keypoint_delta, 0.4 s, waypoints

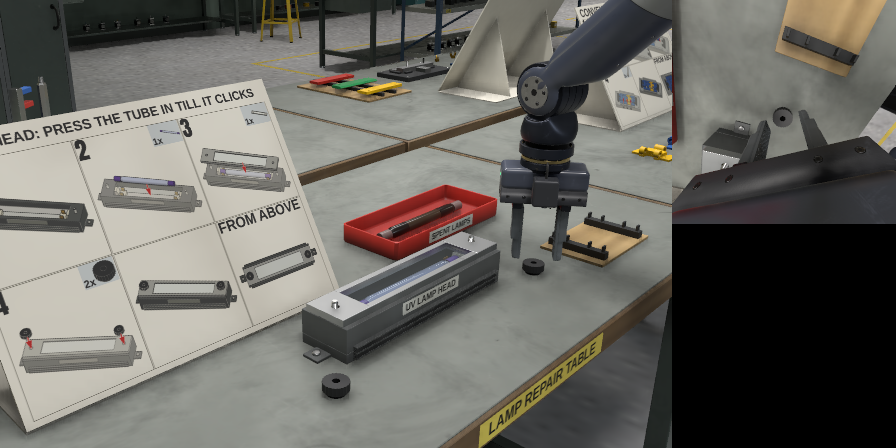R 275 430 979, 0 100 0, 99 0 -16, 44. Base. Camera 1316, 0 37 93, 100 0 0

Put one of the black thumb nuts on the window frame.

R500520500500500495501500503 B500500500
